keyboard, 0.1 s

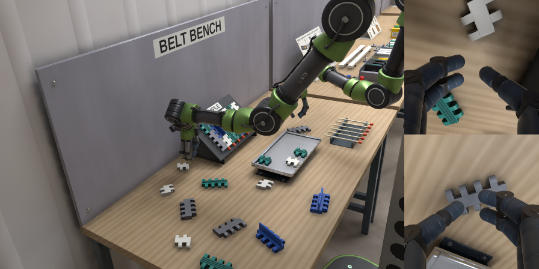R 393 739 1618, 0 100 0, 100 0 3, 16, tips 0 -17 145, 12 16 146, -12 16 146. L -102 740 1295, -1 100 1, 49 0 87, 16, tips 0 17 145, 12 -16 147, -12 -16 147. Base. Camera 1641, -4 45 89, 100 8 0

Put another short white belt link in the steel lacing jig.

L> a12 f5 w7 q6 j1
